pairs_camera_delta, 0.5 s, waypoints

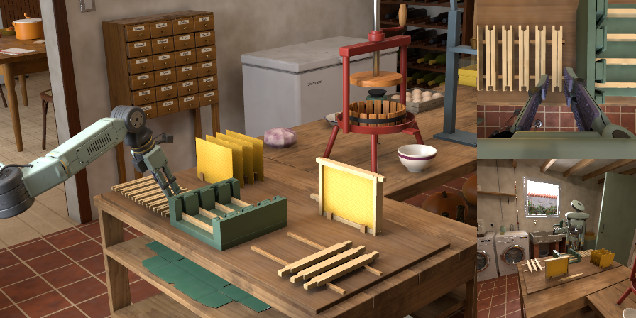R -194 84 1917, 37 76 53, 63 22 -75, 27. Base. Camera 1583, -5 -95 -31

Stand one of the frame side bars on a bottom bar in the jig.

position x=+4 y=+54 z=+20 rotation rx=-0.3 ry=+0.7 rz=-0.2 | base forward=+0 left=+0 turn_left=+0.0
